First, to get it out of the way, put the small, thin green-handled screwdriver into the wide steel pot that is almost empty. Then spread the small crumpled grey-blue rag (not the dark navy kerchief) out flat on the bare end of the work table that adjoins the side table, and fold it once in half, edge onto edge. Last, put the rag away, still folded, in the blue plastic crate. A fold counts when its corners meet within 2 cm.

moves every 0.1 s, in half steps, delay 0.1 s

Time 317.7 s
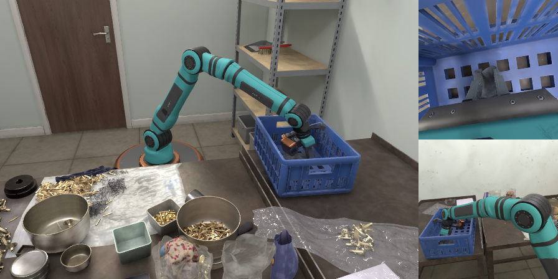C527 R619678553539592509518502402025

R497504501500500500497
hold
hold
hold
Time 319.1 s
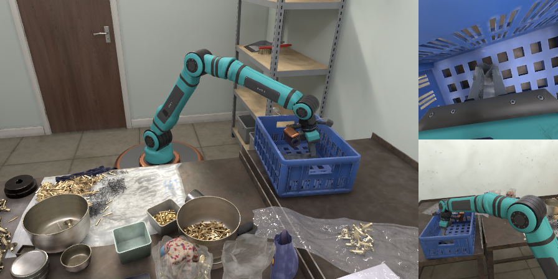C527 R617668544527596504505503400020

R498496499
R497496501500500500503
hold
hold
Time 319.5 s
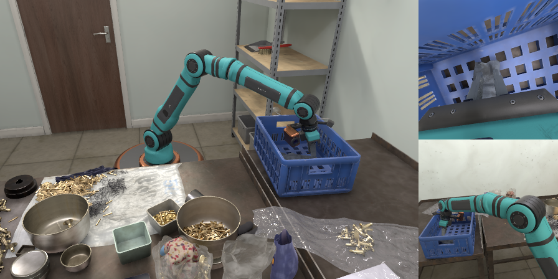C527 R617668543526596504505503400023

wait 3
R487496478498504508539
R472494450497510519500
R456492419496516529500
R447492406495520536500
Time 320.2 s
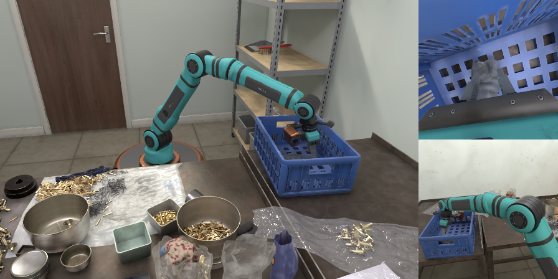C527 R614668539521598503502503400061

R450500409499524542500
R457510422504526545500
R470524440513530549500
R479534453518534552500
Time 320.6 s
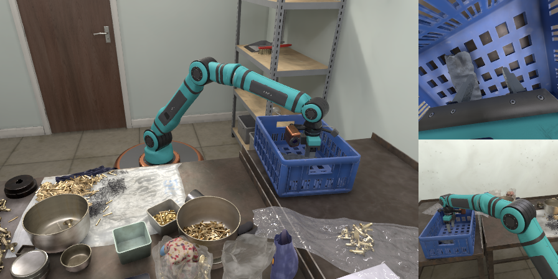C527 R607668526502600501490502401062

R484536465518532548500
R489530474516526539500
R491516487512516524500
hold
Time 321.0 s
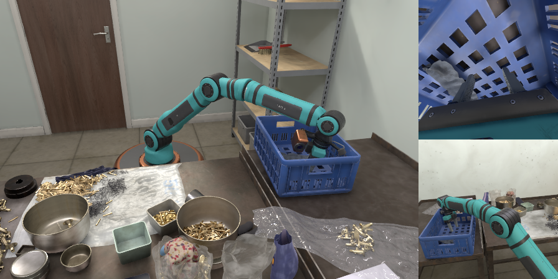C527 R605674519476596514471506405062

hold
hold
hold
R494484508496482487500
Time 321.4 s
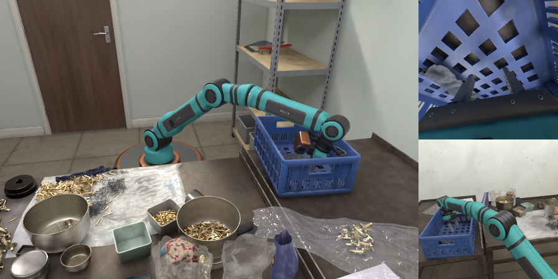C527 R604675518473595517468508405062

R488468519491464473500
R484448532484442456500
R484442544483428446500
R488452550486414452500
